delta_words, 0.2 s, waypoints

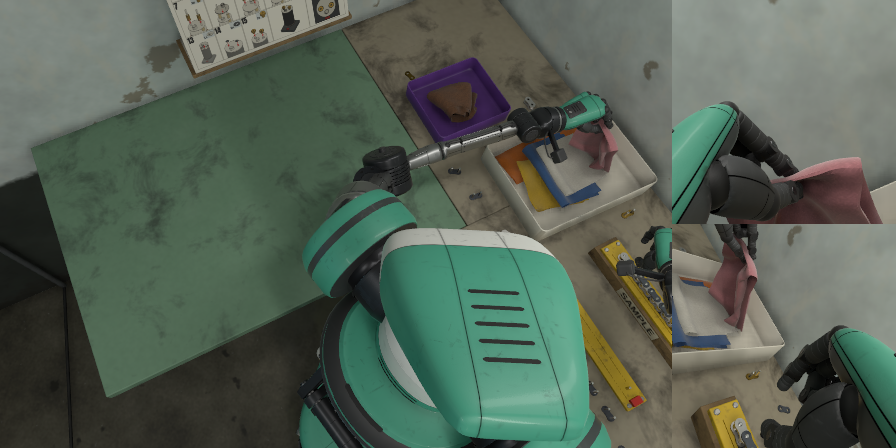R 630 1016 371, 9 97 24, 36 -26 90, 16, tips 15 25 124, 15 69 125, 7 44 74, -10 40 66, -21 39 59. L 627 1040 689, 74 67 8, -62 72 -31, 0, tips 16 -38 125, 18 -53 126, 6 -45 63, -10 -43 56, -22 -42 51. Base. Camera 2042, 0 92 39, 100 0 0

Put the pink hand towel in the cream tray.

R open 1t500500500i500500500m500500500r500500500l500500500 L left 11 down 8 near 5 tipaway 0 open 1t501484495i501514495m500500500r500500500l501501500 B500500500
